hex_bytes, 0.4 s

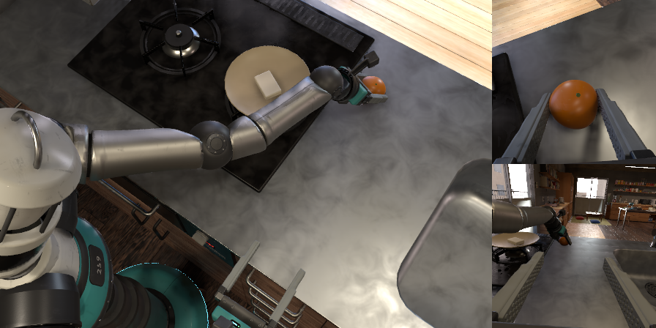R 12 885 201, 55 7 83, 83 3 -55, 80. L 251 1049 646, 58 72 38, 55 0 -83, 58. Camera 1917, -4 92 40, 100 5 0

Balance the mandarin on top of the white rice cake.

8008008008008008000008C27A86667FF7F77FB533
